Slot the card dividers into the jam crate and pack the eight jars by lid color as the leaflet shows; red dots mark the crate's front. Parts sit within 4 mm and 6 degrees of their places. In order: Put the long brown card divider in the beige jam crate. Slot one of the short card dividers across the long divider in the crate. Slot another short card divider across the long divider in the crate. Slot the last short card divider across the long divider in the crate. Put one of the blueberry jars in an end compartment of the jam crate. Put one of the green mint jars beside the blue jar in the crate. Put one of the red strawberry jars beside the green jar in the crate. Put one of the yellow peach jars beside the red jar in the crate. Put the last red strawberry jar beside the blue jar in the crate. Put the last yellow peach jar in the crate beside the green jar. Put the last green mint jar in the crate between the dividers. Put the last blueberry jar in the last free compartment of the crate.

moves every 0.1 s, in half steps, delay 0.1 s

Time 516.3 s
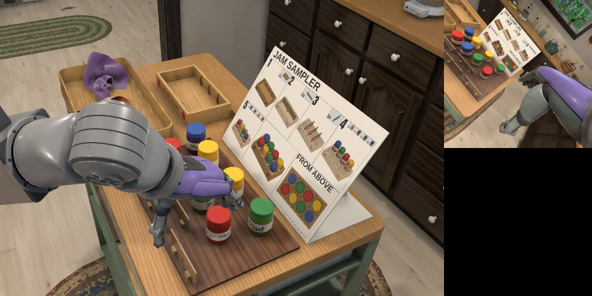C539 R489616356500600500572500570093t515490622i521603619m504605623r487605619l472601598e450576342

hold
R498498500
Ri501500500r500493502l500498501
Ri502500500m501500500r500464501l501481507
Rm502500500r501442485l504457503
Rm502500500r503439464l509440482
Ri501500500r504461462l509452467
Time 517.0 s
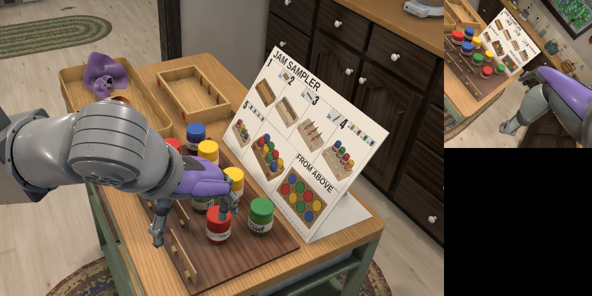C539 R489616356500600500572500570093t515490622i523603619m505605623r487558615l474571605e450576342

Rr503484472l507474470
Rl503492484
Rl502498495
Rr500499498l501500498 B501503500
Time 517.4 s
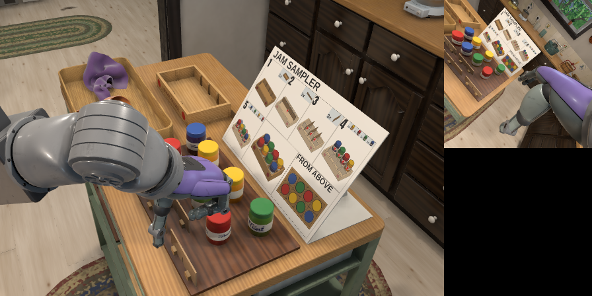C539 R489616356500600500572500570093t515490622i524603619m506605623r491532580l481532572e450576342

Rr500500498 B503509500
Rr500500498 B506519500
B510529500
B513539500
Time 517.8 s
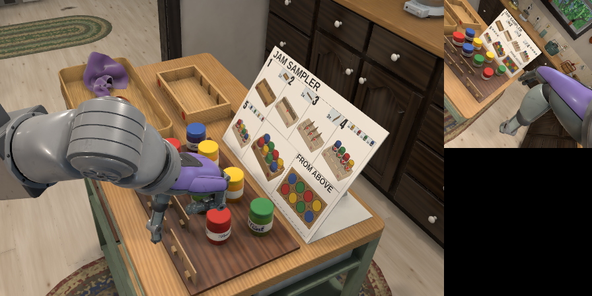C539 R487616361500600500572500570093t515490622i524603619m506605623r491532578l482533571e447576349

B516547500
B517553500
R500500502 B519558500
B521564500
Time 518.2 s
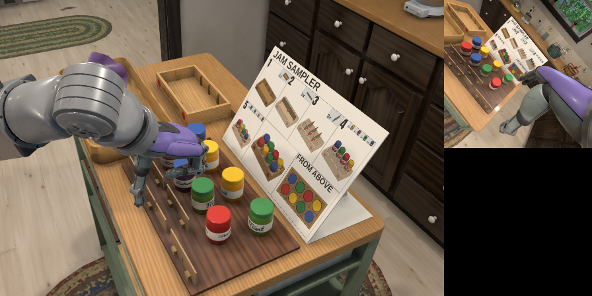C539 R478616380500600500572500570093t515490622i524603619m506605623r491532578l482533571e437576369

B522567500
B523568500
B523567500
B522566499
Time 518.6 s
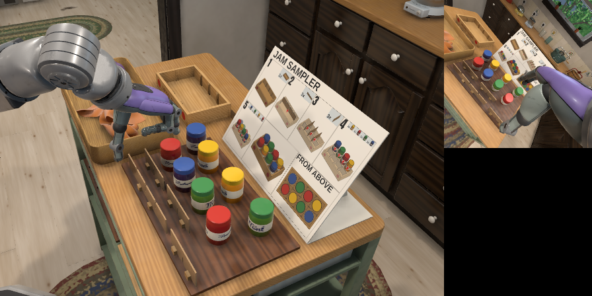C539 R465616406500600500572500570093t515490622i524603619m506605623r491532578l482533571e425576396

B520563499
B519558500
B517552500
B515545500
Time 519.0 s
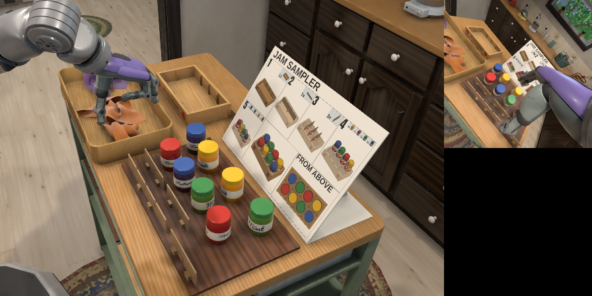C539 R452616433500600500572500569093t515490622i524603619m506605623r491532578l482533571e413576419

B512536500
B509527500
B506517500
B503508500
